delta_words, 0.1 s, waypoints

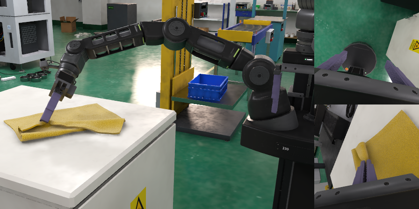R -331 394 1009, -26 64 -72, -41 60 69, 4. L 349 286 808, 0 100 0, -91 0 42, 110. Camera 1347, 1 32 95, 100 -2 0

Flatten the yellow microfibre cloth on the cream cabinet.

R away 1 tipaway 0 open 32 L right 0 tipaway 0
